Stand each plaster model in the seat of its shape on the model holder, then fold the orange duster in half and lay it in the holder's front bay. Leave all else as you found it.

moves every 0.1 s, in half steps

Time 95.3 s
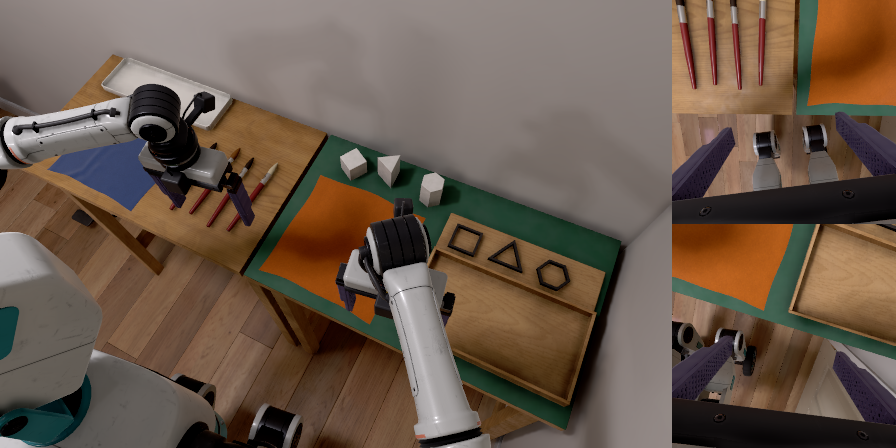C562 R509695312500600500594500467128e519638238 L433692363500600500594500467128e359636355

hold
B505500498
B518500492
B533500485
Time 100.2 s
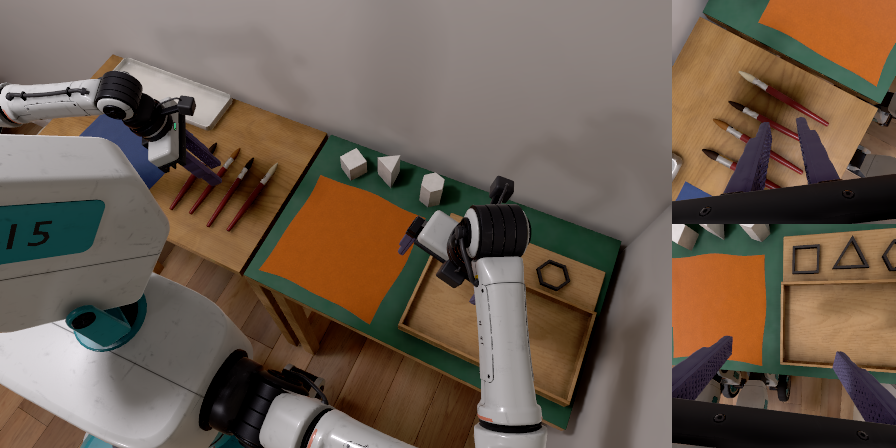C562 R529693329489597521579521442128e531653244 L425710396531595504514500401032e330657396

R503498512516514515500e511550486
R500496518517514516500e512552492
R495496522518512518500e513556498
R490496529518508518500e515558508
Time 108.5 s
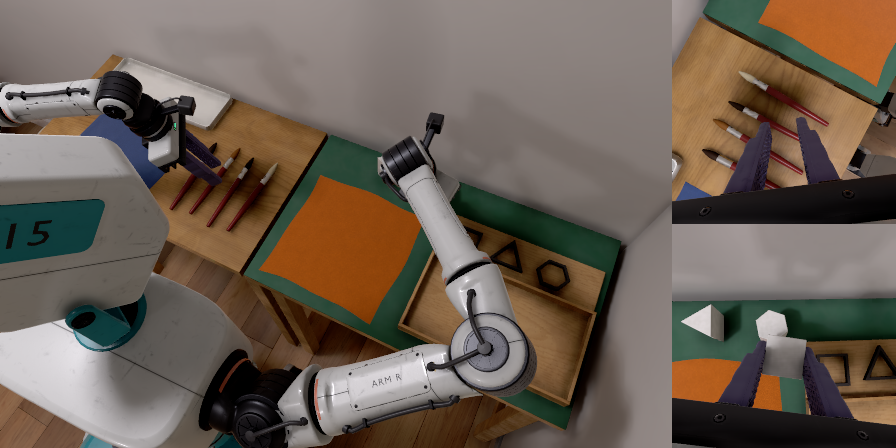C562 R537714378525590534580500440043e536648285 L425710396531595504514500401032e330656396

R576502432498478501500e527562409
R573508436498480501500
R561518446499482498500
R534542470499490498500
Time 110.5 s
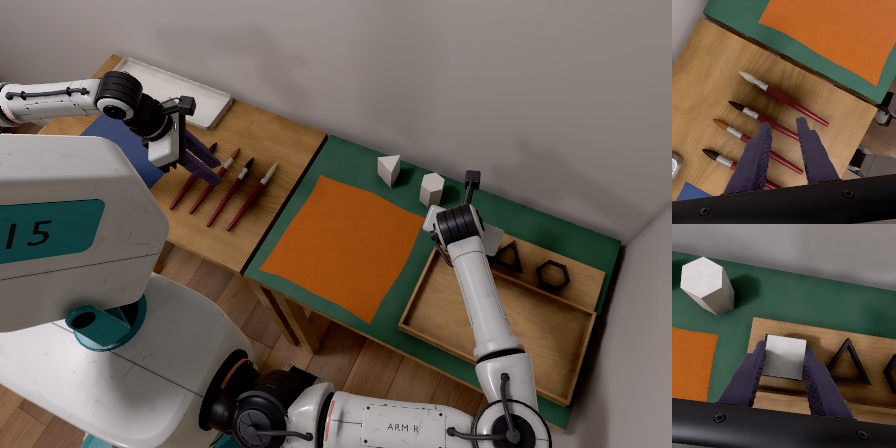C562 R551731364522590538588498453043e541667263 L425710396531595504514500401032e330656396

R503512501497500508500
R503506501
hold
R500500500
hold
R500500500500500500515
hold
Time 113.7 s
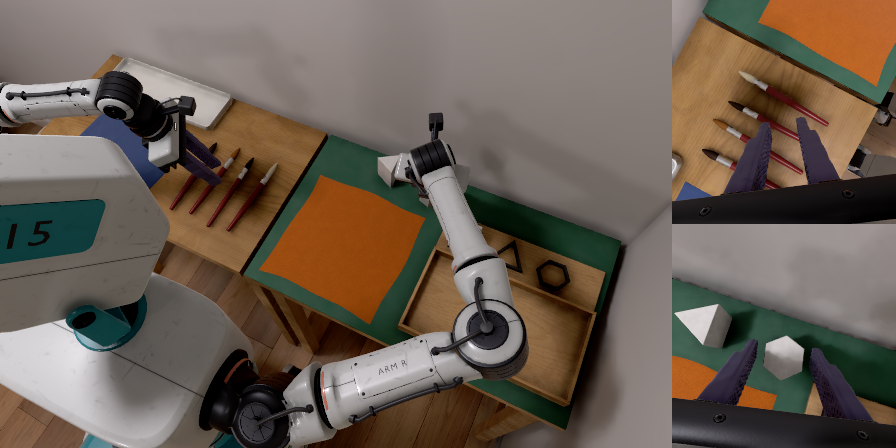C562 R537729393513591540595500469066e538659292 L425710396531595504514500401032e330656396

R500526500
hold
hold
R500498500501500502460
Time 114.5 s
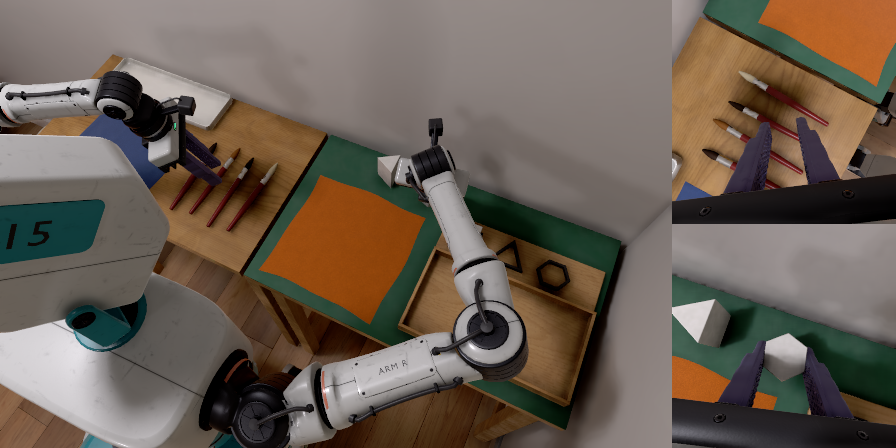C562 R537732393513591540595500469044e538660292 L425710396531595504514500401032e330656396

R500500500500500500490
R500492500500500500490
R500458500
R504422498
R515422486500506500500
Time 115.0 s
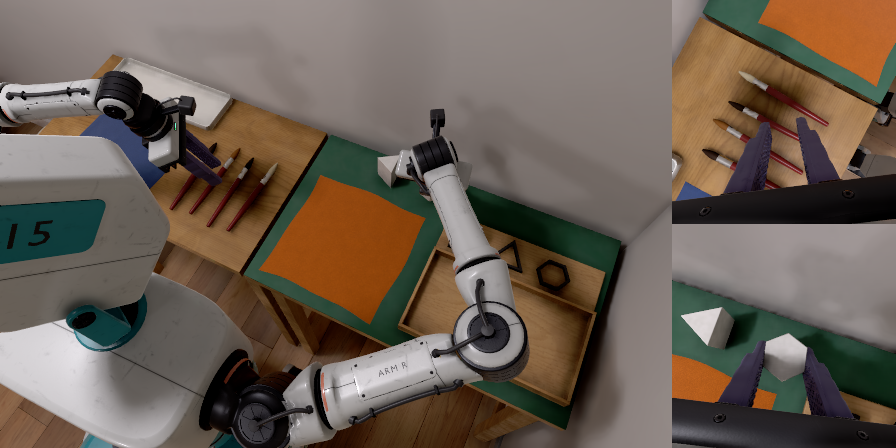C562 R537723393513591540595500469044e538657291 L425710396531595504514500401032e330656396

R531444472500512500500
R552470455500518500500e505494460
R569490440500524500500e507502450
R574500433500526500500
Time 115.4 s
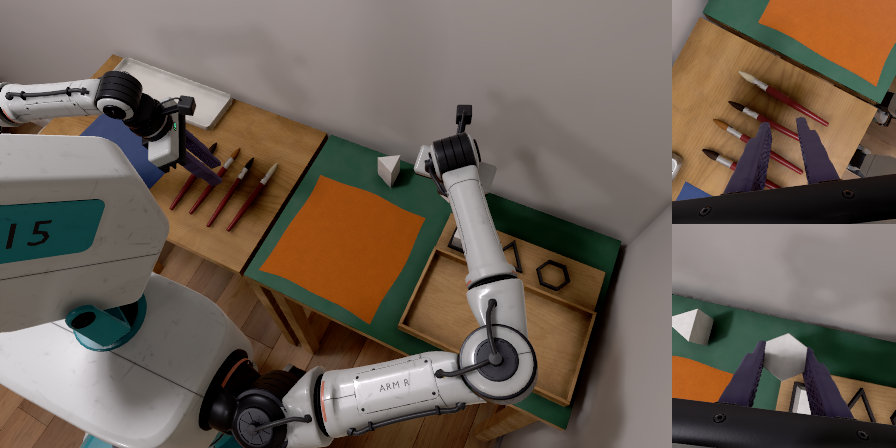C562 R548715383518591538590501456044e539656282 L425710396531595504514500401032e330656396

R574502433499528498500
R572500434497528499500
R572500434498528501500
R574498433500528500500
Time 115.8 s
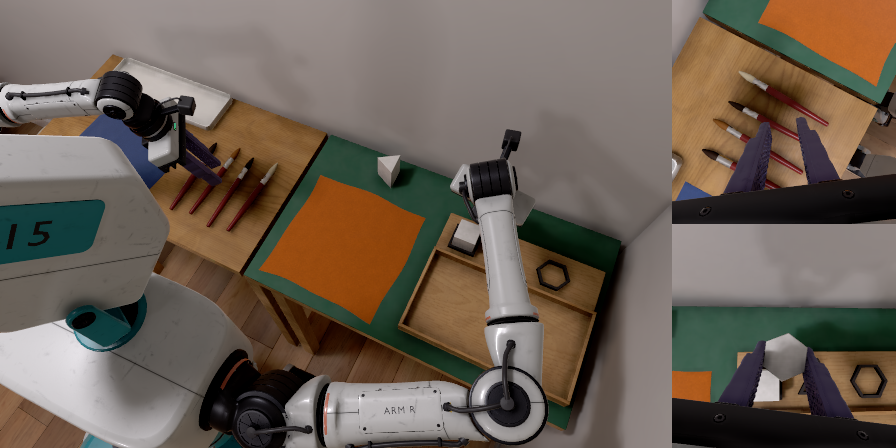C562 R564715368525591533579501438044e540661271 L425710396531595504514500401032e330656396

R574498433499526498500
R574500433499526498500
R572500434500528500500e498512468
R571500435500528500500e497510470
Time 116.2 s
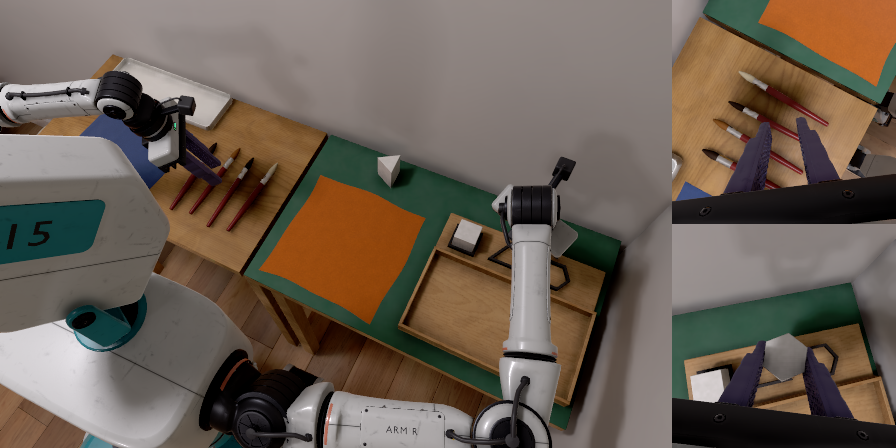C562 R581715353532591527564501423044e540665263 L425710396531595504514500401032e330656396

R565504437499524498500e498510477
R547526455499516498500e499512485
R526542476499510498500e500514491
R511530490e501508497
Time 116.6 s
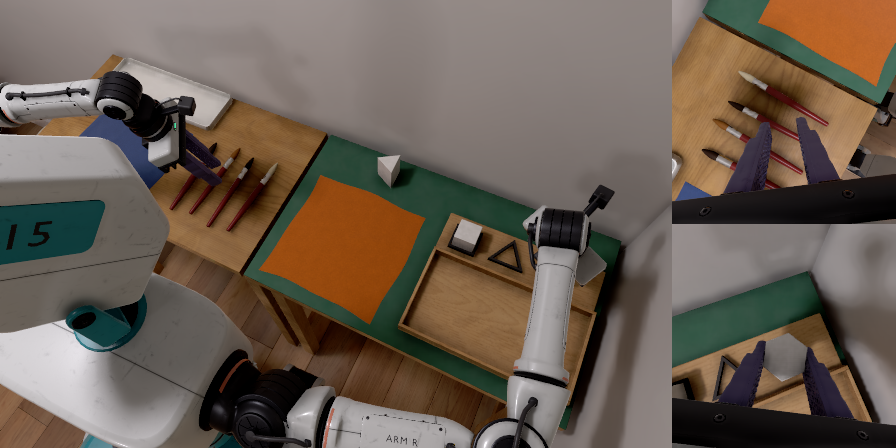C562 R592720343536591522553500415044e540668259 L425710396531595504514500401032e330656396

Re500506496
hold
hold
R500512500504500494500
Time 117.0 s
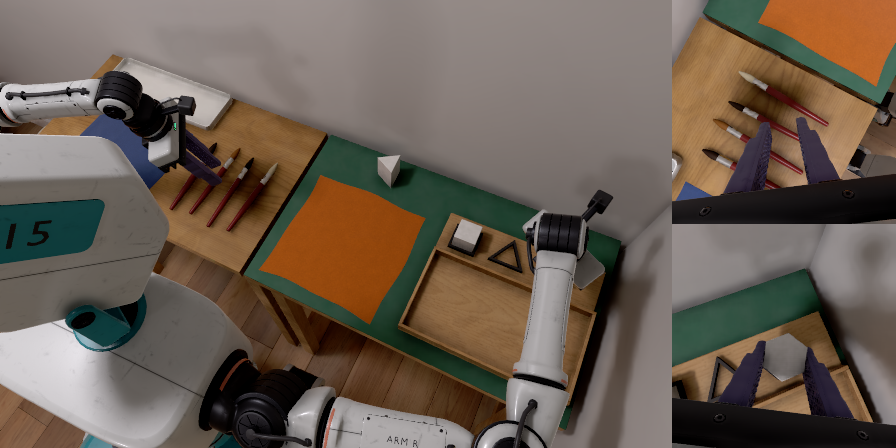C562 R592722343536591522553500415044e540668258 L425710396531595504514500401032e330656396

R499522498506500490500
R498522496506500490500
R497514499506500490500
R497510499
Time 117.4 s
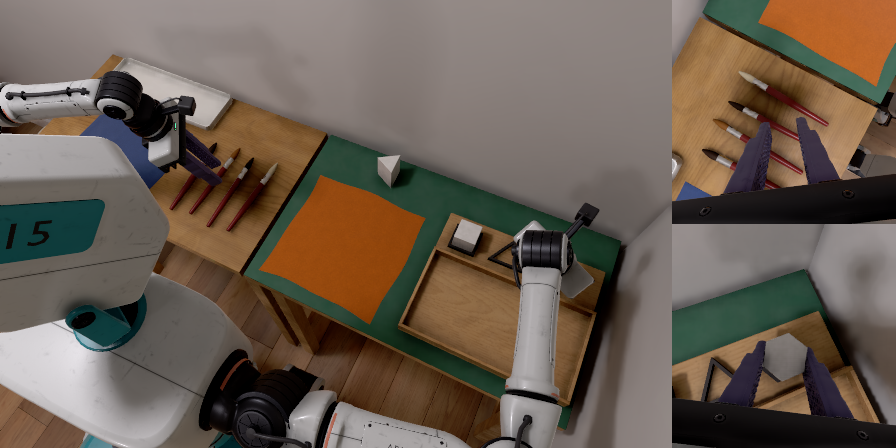C562 R592726342543586526553500415044e539673253 L425710396531595504514500401032e330656396

R497508499
R497504499
R496502497
R499502498496500506500
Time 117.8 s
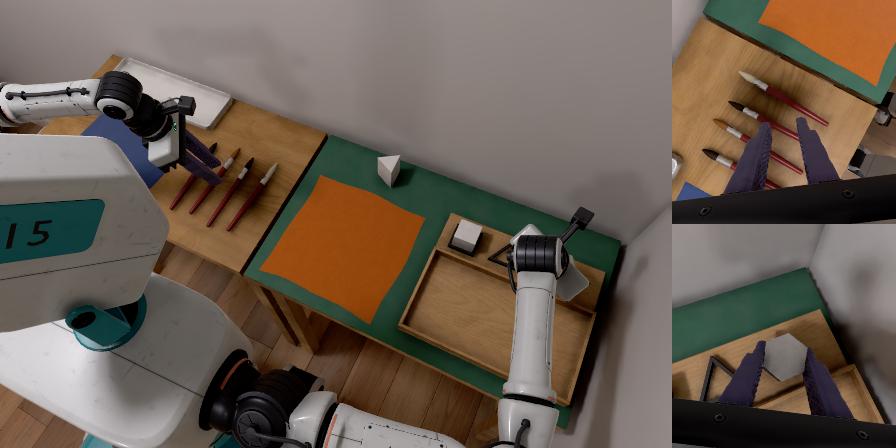C562 R591727342543586527553500415044e539673252 L425710396531595504514500401032e330656396

R503506501493500512500
R504510503493500512500
R503512501495500507500
R501506502
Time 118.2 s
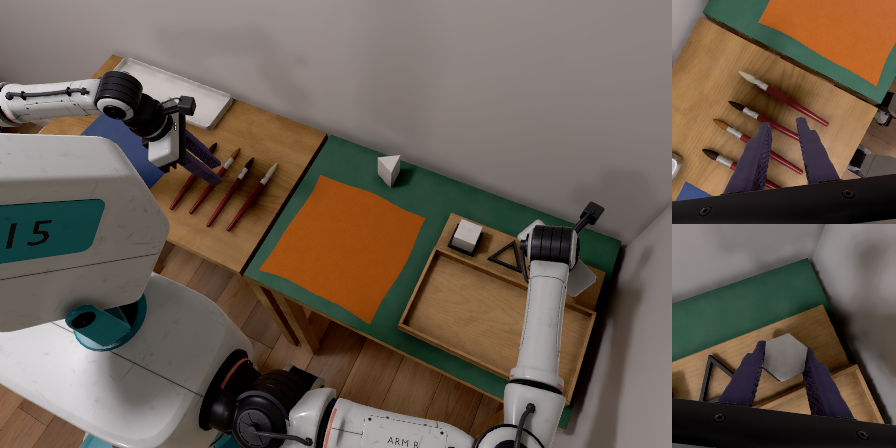C562 R592729342536590522553500415044e540671257 L425710396531595504514500401032e330656396

hold
hold
R500500500500500500514
hold
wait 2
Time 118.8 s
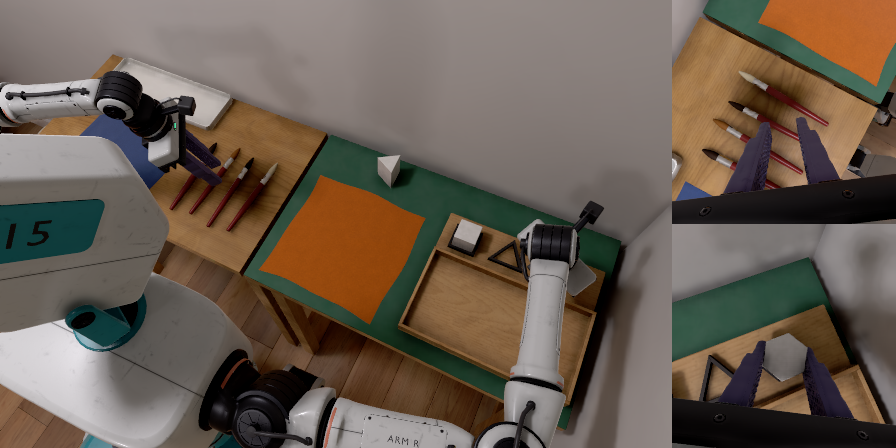C562 R592730343536591522553500415049e540670258 L425710396531595504514500401032e330656396

hold
hold
R500494500
R498456501
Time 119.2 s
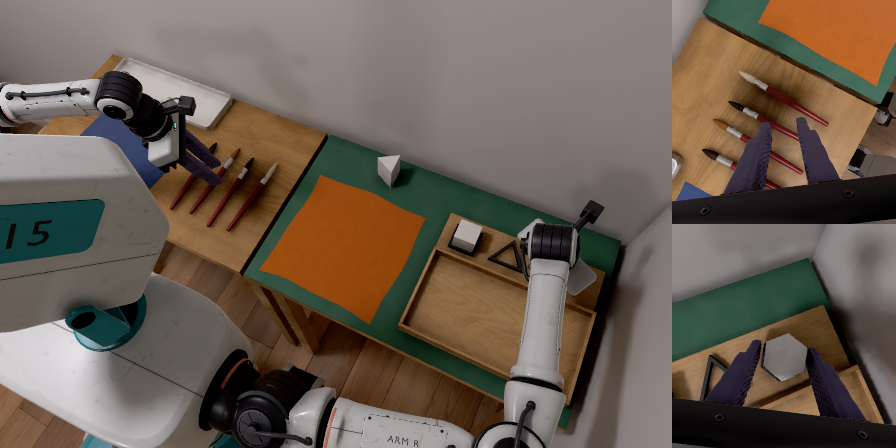C562 R592728342536591522553500415058e540670258 L425710396531595504514500401032e330656396

R494422505499498503500
R470432526499494503500
R447462546497490504503
R430484558497486504500
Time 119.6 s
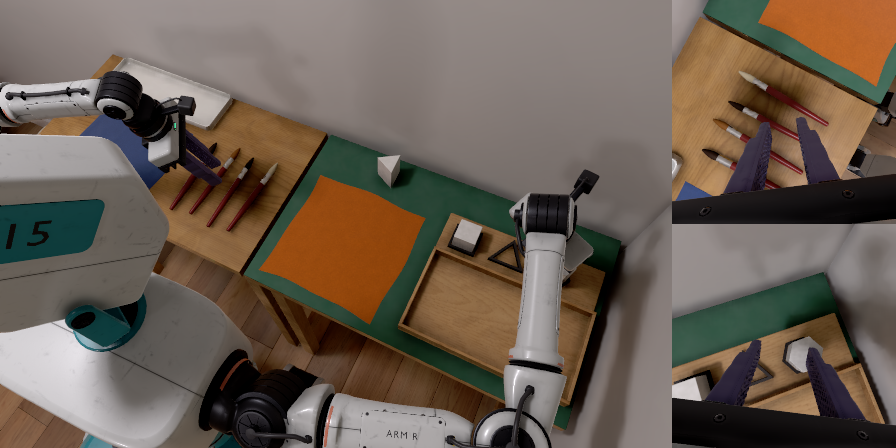C562 R584715350533591523558500418058e540666262 L425710396531595504514500401032e330656396

R421496567497484504504
R418500569495484504500
R416502569495484504500e497470555
R416502569498484505500e494468556
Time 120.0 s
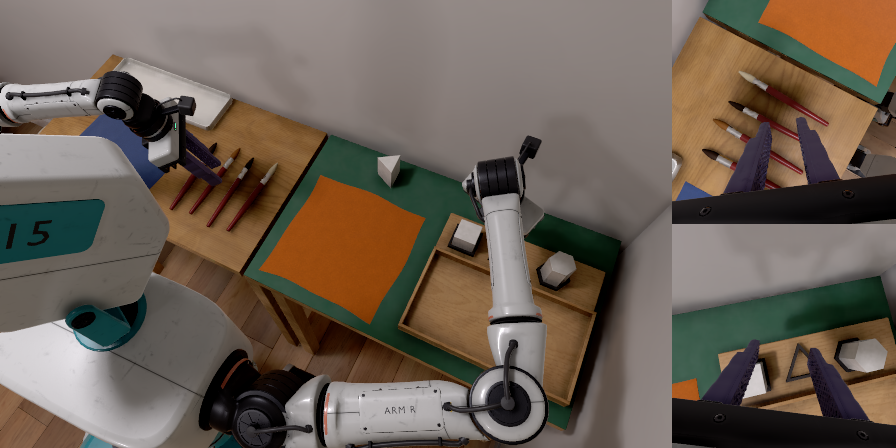C562 R565716365528593524567499426062e540660273 L425710396531595504514500401032e330656396

R416500569498482505500
R417500571497482504500
R416500569495484504503
R418500569495484504500
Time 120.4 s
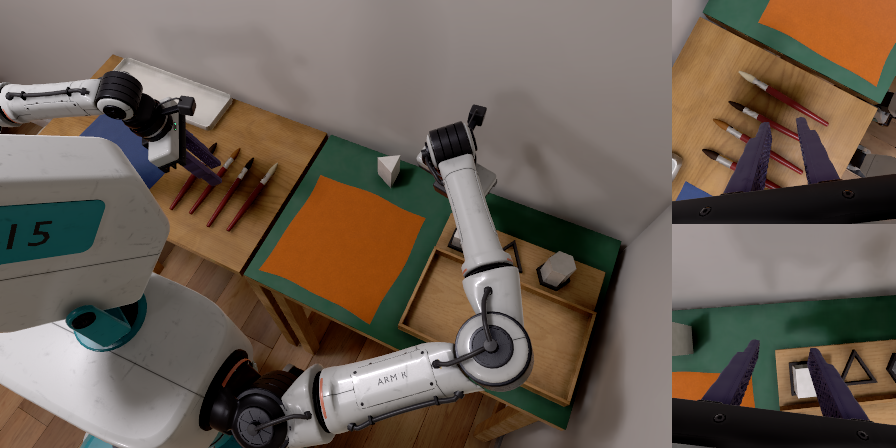C562 R546715381522595524576499435062e538655287 L425710396531595504514500401032e330656396

R419500568497482504504e478480569
R418500569498482505500e474482570
R418500569497484504500e469486573
R418500569497484504500
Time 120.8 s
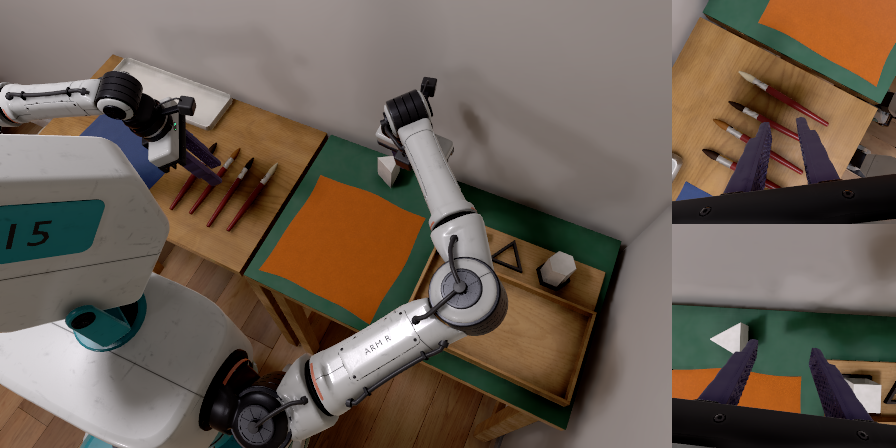C562 R528716396516596524584499446066e532651304 L425710396531595504514500401032e330656396

R419502568497484504500
R432514557497486504500
R449526542498488501503
R471518523
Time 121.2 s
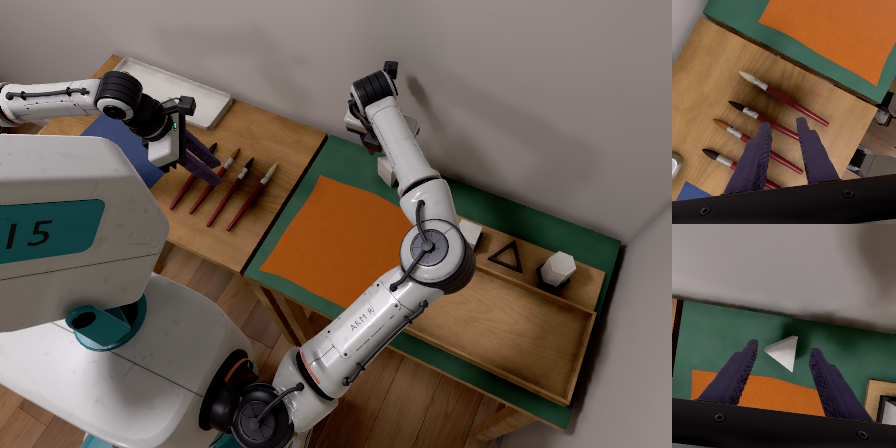C562 R514719407512597522589499454066e524652318 L425710396531595504514500401032e330656396

hold
R500500500501500502500
hold
hold
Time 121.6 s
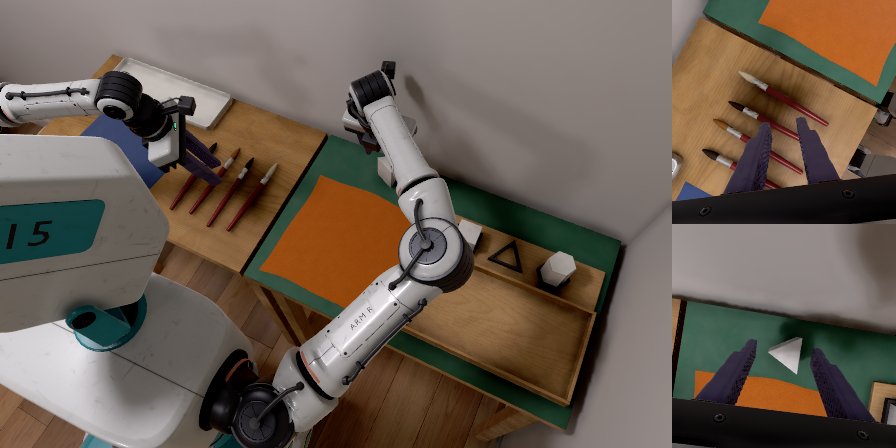C562 R514719407511597523589500454069e523652319 L425710396531595504514500401032e330656396

hold
R502534499500498500500
R503566501500496500500
R503562501
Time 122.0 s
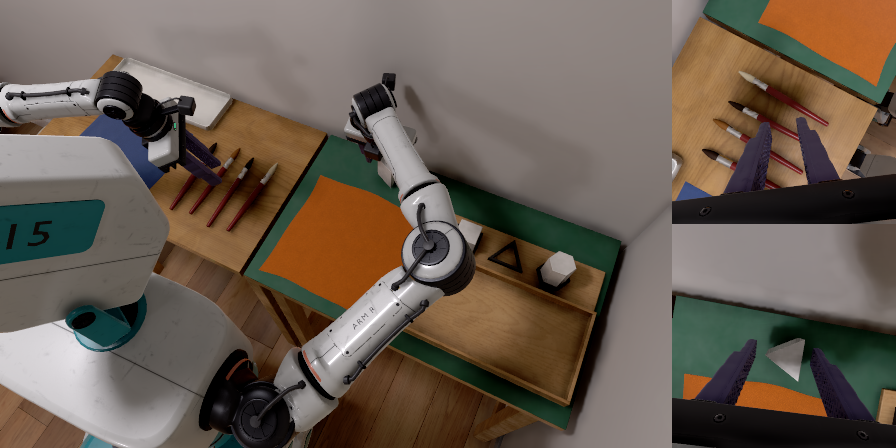C562 R514728407511597523590500456069e524656319 L425710396531595504514500401032e330656396

R498538501e501508502
R498516501
R500504500
hold
R500500500500498500460
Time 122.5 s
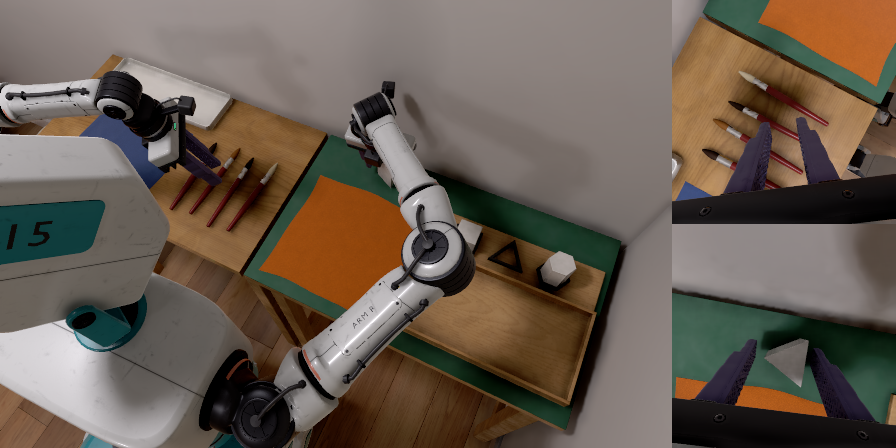C562 R514732407511597523590500456069e525657320 L425710396531595504514500401032e330656396

R500500500500498500460
R500500500500500500460
hold
R500500500500500500460
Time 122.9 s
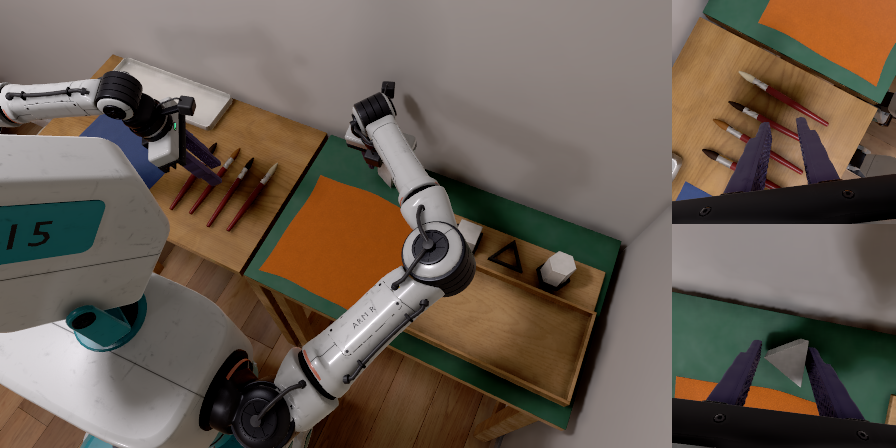C562 R514732407511597523590500456046e525657320 L425710396531595504514500401032e330656396

R500500500500500500460
R500500500500500500490
R500500500500500500490
R500476500500500500490
R500434500
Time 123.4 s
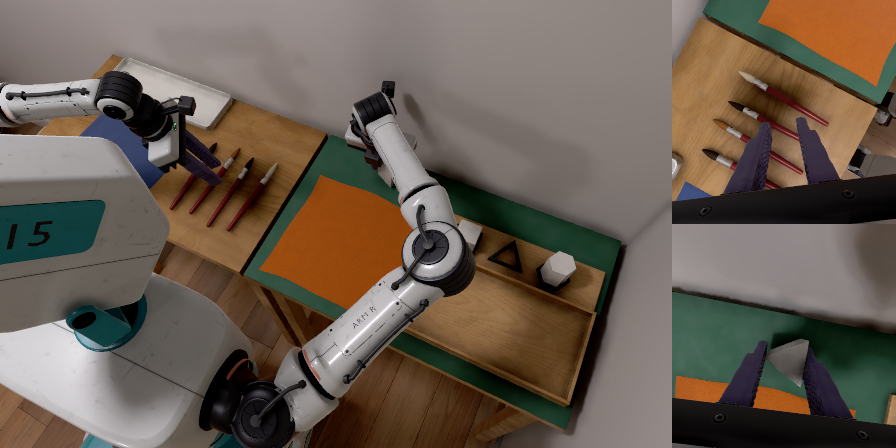C562 R514732407511597523590500457043e525656319 L425710396531595504514500401032e330656396

R506416495500506500500
R517434485500514500500
R530462474500522500500
R539484466500530500500
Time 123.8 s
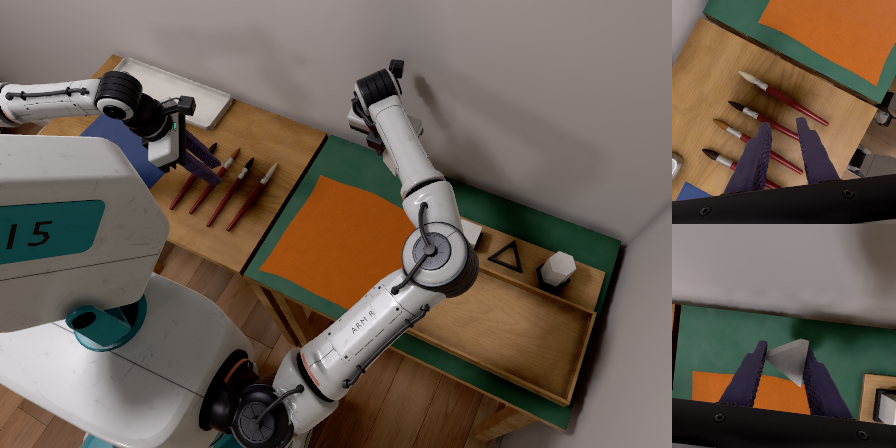C562 R516716405512597523587501450043e525651316 L425710396531595504514500401032e330656396

R545496460499534498500
R547500460499534498500
R545500460500534500500
R544500459498536501500e511492472
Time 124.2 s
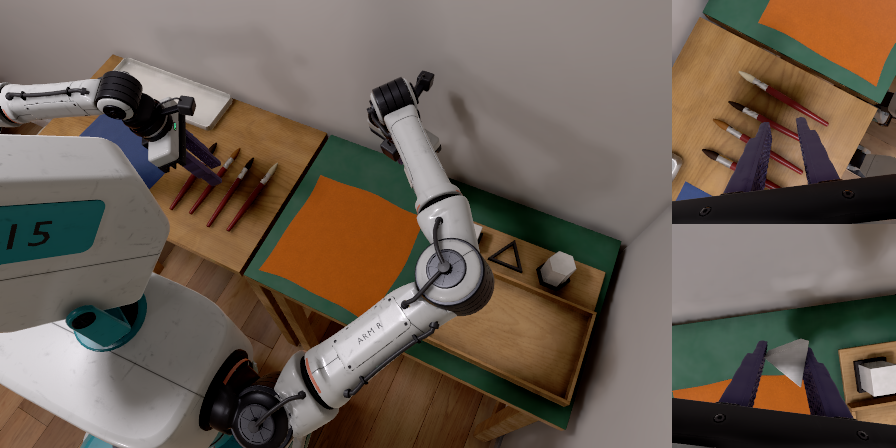C562 R528715396519596518569500427043e528650309 L425710396531595504514500401032e330656396

R544500459498536501500
R545500460500534500500
R547500460500534500500
R544498459499534498500
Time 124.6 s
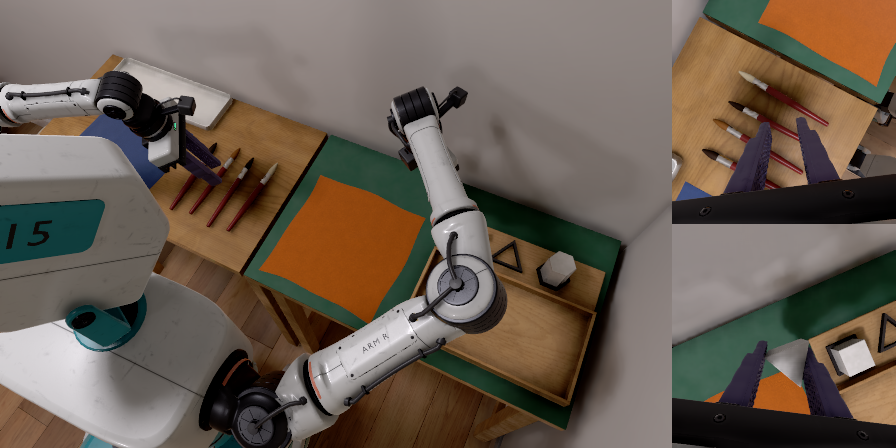C562 R538716386522597512546501411043e531649303 L425710396531595504514500401032e330656396

R543500459499534498500
R544500459498536501500
R544500459498536501500
R544500459500534500500
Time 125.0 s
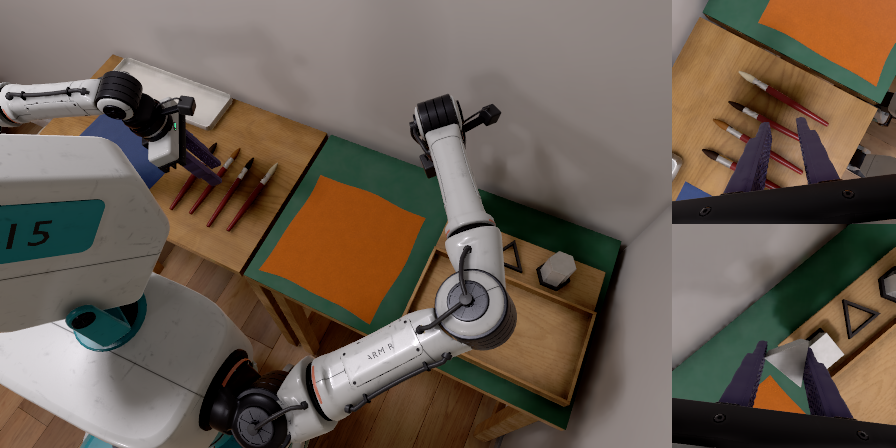C562 R548716377525597505520500402043e533650299 L425710396531595504514500401032e330656396

R543500459499534498500e505496478
R543498459499534498500
R543498459500534500500
R544500459500536500500
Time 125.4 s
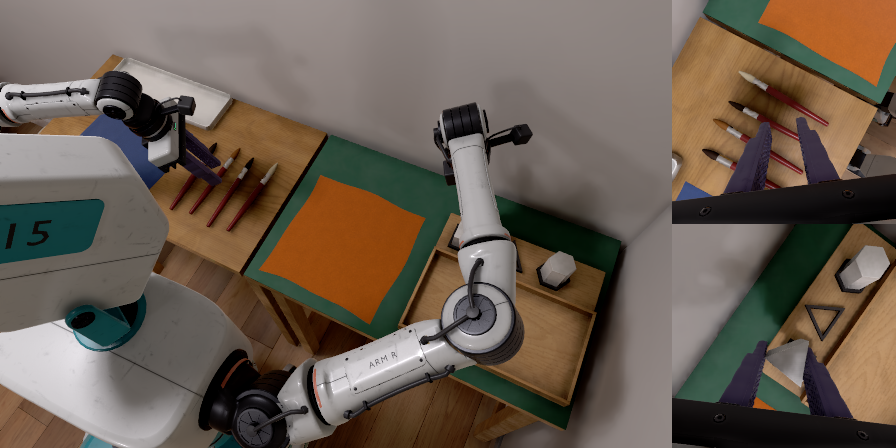C562 R557715368526597498494500400043e535650294 L425710396531595504514500401032e330656396

R543500459500536500500
R543500459500534500500
R543500459499534498500
R541502460499534498500
